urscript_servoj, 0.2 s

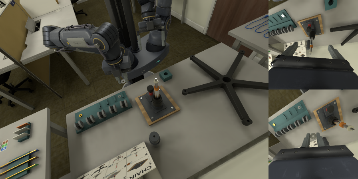R joints 81 29 107 101 -45 98 61, 360 -314 998, 0 0 -100, 55 83 0, 23. L joints -69 7 -3 116 -31 50 46, 282 -70 1014, 44 -29 -85, 55 83 0, 110. Torso joints 405. Base. Camera 737 -421 1426, -56 22 -80, 57 80 -18
servoj([1.4179, 0.5065, 1.8596, 1.7566, -0.7932, 1.7116, 1.0635]) # right
rq_move(202) # right
servoj([-1.2035, 0.1291, -0.0563, 2.0285, -0.5422, 0.8801, 0.8104]) # left
rq_move(1) # left
set_torso([0.405])
set_base([0.000, 0.000, 0.0000])

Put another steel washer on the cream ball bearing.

servoj([1.2010, 0.4570, 1.6871, 1.6875, -0.7583, 1.6932, 1.1458]) # right
rq_move(205) # right
servoj([-1.2030, 0.1287, -0.0561, 2.0272, -0.5402, 0.8811, 0.8080]) # left
set_base([0.000, 0.000, 0.0001])
